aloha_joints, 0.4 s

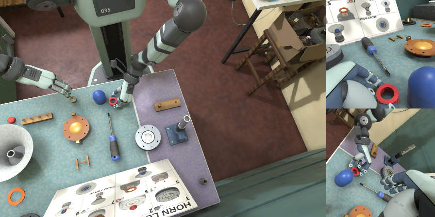R joints 155 2 -56 133 -65 -30 -82, 336 -283 199, 0 0 -100, 48 88 0, 81, tips 13 -10 103, 18 89 104, 3 89 105, -11 90 102. L joints 108 -8 30 119 -13 51 5, 369 -117 15, -12 -66 -75, -98 17 0, 18, tips 13 -17 105, 12 -59 105, 6 -36 58, -9 -34 52. Torso joints 679. Base. Camera 713 -121 807, -28 22 -93, 38 92 10
[1.883, -0.142, 0.527, 2.075, -0.224, 0.887, 0.083, 0.23, 0.013, -0.017, 0.105, 0.012, -0.059, 0.105, 0.006, -0.036, 0.058, -0.009, -0.034, 0.052, 2.703, 0.032, -0.969, 2.321, -1.136, -0.528, -1.427, 1.00, 0.013, -0.010, 0.103, 0.018, 0.089, 0.104, 0.003, 0.089, 0.105, -0.011, 0.090, 0.102, 0.679, 0.000, 0.000, 0.000]

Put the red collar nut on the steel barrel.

[1.891, -0.139, 0.531, 2.078, -0.218, 0.882, 0.089, 0.04, 0.014, -0.035, 0.101, 0.015, -0.041, 0.100, 0.006, -0.036, 0.054, -0.009, -0.034, 0.049, 2.703, 0.032, -0.969, 2.321, -1.136, -0.528, -1.427, 1.00, 0.013, -0.010, 0.103, 0.018, 0.089, 0.104, 0.003, 0.089, 0.105, -0.011, 0.090, 0.102, 0.679, 0.000, 0.000, 0.000]
